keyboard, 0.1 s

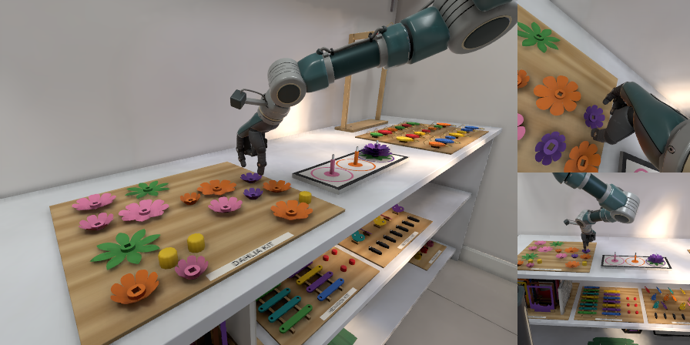R -21 212 625, 0 100 0, -60 0 80, 37, tips 15 11 125, 15 83 126, 6 43 74, -10 41 66, -21 39 60. Base. Camera 261, -1 35 94, 100 2 0

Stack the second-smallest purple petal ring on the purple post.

> a1 f1
